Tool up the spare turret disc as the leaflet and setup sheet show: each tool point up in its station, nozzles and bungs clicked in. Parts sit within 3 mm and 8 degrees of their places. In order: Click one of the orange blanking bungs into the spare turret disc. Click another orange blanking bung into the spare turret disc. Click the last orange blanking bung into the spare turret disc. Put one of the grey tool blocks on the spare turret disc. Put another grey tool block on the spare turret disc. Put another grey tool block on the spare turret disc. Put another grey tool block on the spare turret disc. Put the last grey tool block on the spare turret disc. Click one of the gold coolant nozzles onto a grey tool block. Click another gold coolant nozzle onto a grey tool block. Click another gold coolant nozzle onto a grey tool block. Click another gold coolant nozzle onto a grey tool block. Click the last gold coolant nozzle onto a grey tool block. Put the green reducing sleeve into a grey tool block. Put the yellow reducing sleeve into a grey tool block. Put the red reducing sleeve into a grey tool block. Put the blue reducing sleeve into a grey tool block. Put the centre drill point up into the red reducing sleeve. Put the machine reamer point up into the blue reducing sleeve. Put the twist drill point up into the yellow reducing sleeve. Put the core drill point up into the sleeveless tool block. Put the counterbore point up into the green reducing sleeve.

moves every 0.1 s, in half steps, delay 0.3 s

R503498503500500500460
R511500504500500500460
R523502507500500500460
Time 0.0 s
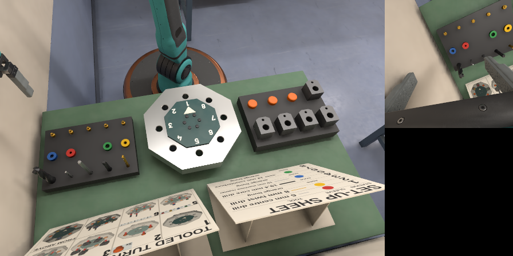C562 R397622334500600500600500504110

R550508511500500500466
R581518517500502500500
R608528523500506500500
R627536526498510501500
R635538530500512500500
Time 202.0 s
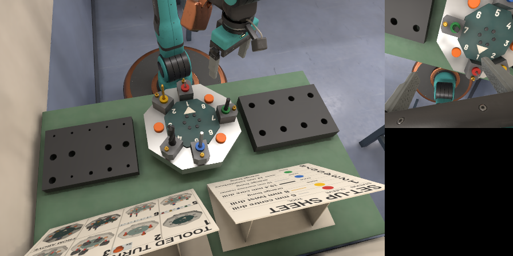C562 R529630370500600499426500432100

R500498503
hold
hold
hold
hold
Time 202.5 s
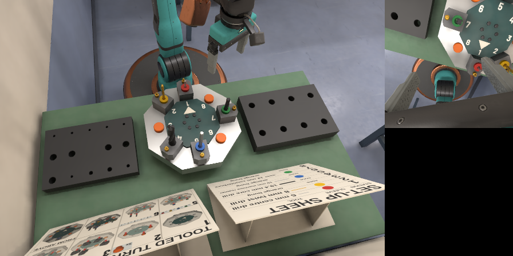C562 R529630371500600500426500432100

hold
hold
hold
hold
hold
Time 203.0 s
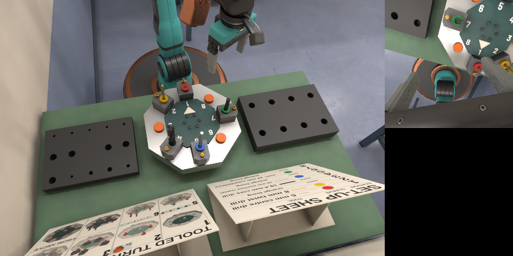C562 R529630371500600500426500432100

done
